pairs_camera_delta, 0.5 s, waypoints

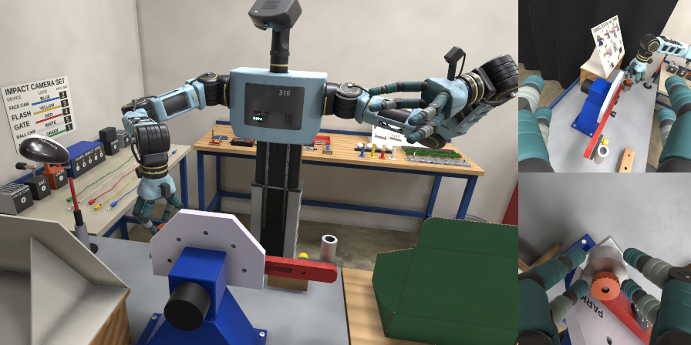R -250 127 839, -4 92 39, 71 -25 66, 35, tips 19 -26 131, 19 26 131, -19 26 131, -19 -26 131. L 252 -111 626, -95 31 -7, -24 -56 79, 112, tips 18 66 131, 19 -66 131, -19 -66 131, -19 66 131. Base. Camera 1513, 4 -92 -39

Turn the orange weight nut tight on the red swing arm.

R: position x=+7 y=+1 z=+4 rotation rx=-0.8 ry=+20.4 rz=+8.7 grip=-35 thumb thumb_x=+0 thumb_y=+25 thumb_z=-9 index index_x=+0 index_y=-34 index_z=-15 middle middle_x=+0 middle_y=-36 middle_z=-16 ring ring_x=+0 ring_y=+36 ring_z=-16 | L: position x=+0 y=+0 z=+0 thumb thumb_x=+0 thumb_y=+0 thumb_z=+0 index index_x=+0 index_y=+0 index_z=-1 middle middle_x=+0 middle_y=-1 middle_z=+0 ring ring_x=+0 ring_y=+0 ring_z=+0 | base forward=+0 left=+0 turn_left=+0.0
